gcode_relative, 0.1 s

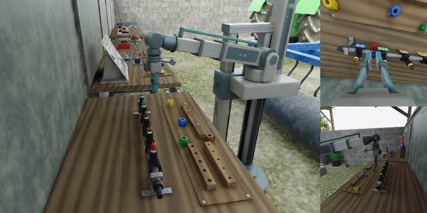R 208 -641 193, 1 0 -100, 98 18 1, 11. Camera 1237 -783 568, -90 15 -41, 16 99 -1

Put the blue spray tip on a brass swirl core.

G91 G1 X-13.7 Y-13.2 Z-2.3 A-0.1 B0.1 C-0.8 S8.5
